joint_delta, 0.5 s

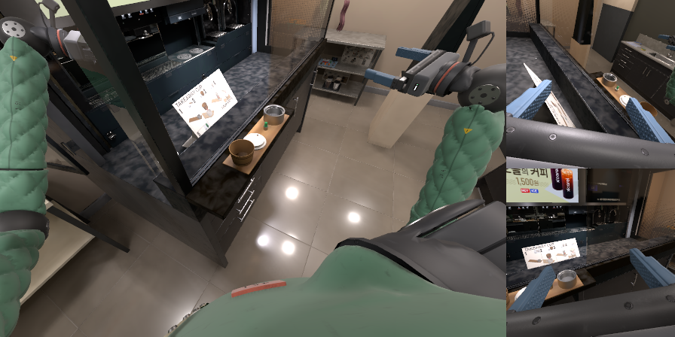R joints -1 36 56 144 -106 73 -15, 485 -540 1390, 98 20 -7, 21 -94 25, 110. L joints 56 27 -22 89 -75 78 -41, 880 122 1378, 7 -97 -25, -100 -8 1, 110. Torso joints 818. Base. Camera 131 -30 1573, 60 -23 -77, -36 -93 0

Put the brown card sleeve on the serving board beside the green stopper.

R500500500500500500500500 L500500500500499500501500 B516636378
